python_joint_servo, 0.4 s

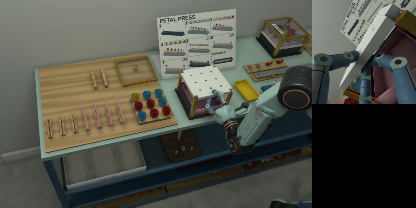R joints -1 58 109 -135 90 -4, 577 -173 128, 71 -70 6, 4 -4 -100, 8, tips 0 -17 143, 5 8 140, -5 8 141. Torso joints 272. Base. Camera 472 731 1030, 25 -61 -75, -89 -45 7
arm.servo_j([-0.009, 1.010, 1.902, -2.350, 1.569, -0.067])
arm.gripper.move(0.008)
arm.move_thumb(0.000, -0.017, 0.143)
arm.move_index(0.005, 0.008, 0.140)
arm.move_middle(-0.005, 0.008, 0.141)
torso.move(0.272)
base.move(0.000, 0.000, 0.000)

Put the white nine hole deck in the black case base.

arm.servo_j([-0.009, 1.024, 1.891, -2.351, 1.575, -0.064])
arm.gripper.move(0.010)
arm.move_thumb(0.000, 0.006, 0.129)
arm.move_index(-0.015, -0.008, 0.122)
arm.move_middle(0.014, -0.009, 0.123)
